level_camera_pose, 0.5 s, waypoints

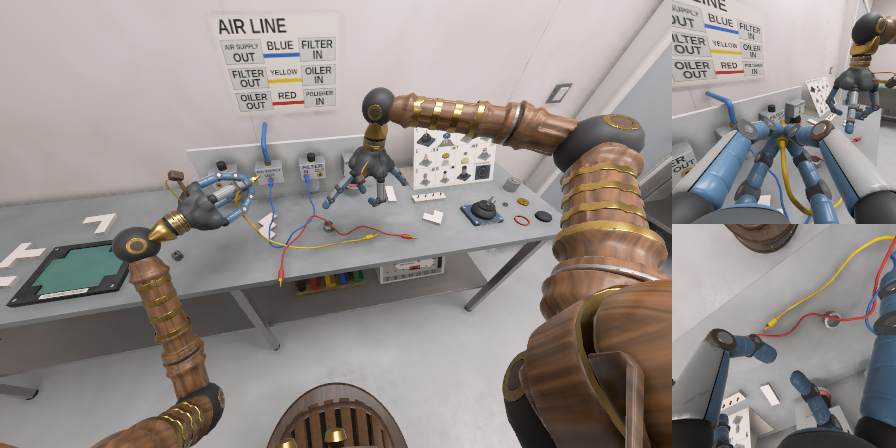R 102 481 575, 0 100 0, -40 0 92, 34, tips 0 -27 163, 146 0 158, 0 27 163, -146 0 158. L -260 392 525, 64 0 77, 55 -70 -45, 11, tips 0 12 178, 14 1 178, 1 -19 178, -15 1 178. Base. Camera 670, 0 73 69, 100 0 0
R526620394500600500460500592034t500500500i500500500m500500500r500500500 L435598381564500577555430455011t500500500i500500500m500500500r500500500 B500500500

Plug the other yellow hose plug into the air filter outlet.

R535647396500600500464500593034t500500499 L435598381564500577555430455000t501481487i468495477m500536474r532496478
